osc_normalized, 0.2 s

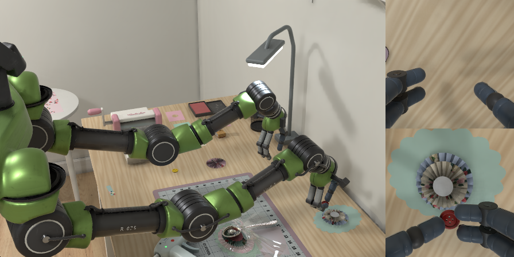R 861 -46 41, 15 4 -99, -87 -46 -15, 10, tips 0 -13 129, 12 13 131, -12 14 130. L 832 262 57, 0 0 -100, 88 47 0, 53, tips 0 36 146, 12 -35 146, -12 -34 146. Camera 156 -1222 993, 23 86 -46, 96 -28 -3

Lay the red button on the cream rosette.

[0.072, -0.054, -0.028, 0.006, 0.010, -0.010, 1.00, 0.000, 0.000, 0.000, 0.000, 0.000, 0.000, 0.000, 0.000, 0.000, 0.000, 0.000, 0.000, 0.000, 0.000, 0.000, 0.16, 0.000, 0.000, 0.000, 0.000, 0.000, 0.000, 0.000, 0.000, 0.000]
